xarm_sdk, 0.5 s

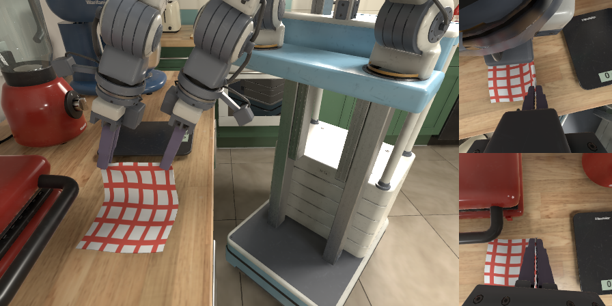R 819 -117 82, 24 -31 -92, -80 -60 0, 3. L 743 -34 81, 25 -34 -90, -80 -59 0, 3. Camera 964 321 367, -62 -56 -55, -68 74 1
right.set_servo_cartesian([819.3, -117.5, 81.7, -179.8, -23.0, -53.4])
right.set_gripper_position(28)
left.set_servo_cartesian([743.0, -34.1, 81.3, 180.0, -25.3, -53.5])
left.set_gripper_position(29)

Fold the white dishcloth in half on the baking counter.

right.set_servo_cartesian([839.8, -100.8, 84.5, -179.9, -25.0, -53.0])
right.set_gripper_position(61)
left.set_servo_cartesian([765.0, -17.1, 83.4, 179.5, -27.7, -52.9])
left.set_gripper_position(64)
